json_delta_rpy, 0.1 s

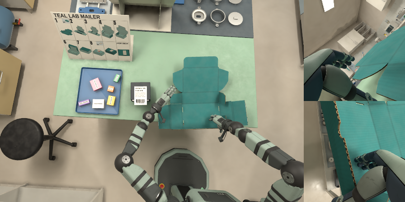R 471 -71 891, -27 -20 -94, 77 54 -33, 81, tips 13 -7 103, 17 89 104, 3 88 105, -11 90 103. L 642 217 923, 62 -45 -64, -52 38 -77, 81, tips 13 11 103, 18 -89 104, 3 -89 105, -10 -90 102. Base. Camera 404 334 1964, 18 0 -98, 6 -100 1

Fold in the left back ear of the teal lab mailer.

{"right": {"middle": {"middle_x": 0.9, "middle_y": 1.0, "middle_z": -0.5}}, "left": {"position": {"x": 3.7, "y": -1.7, "z": -2.1}, "rotation": {"roll": -0.2, "pitch": -0.2, "yaw": 0.3}}}
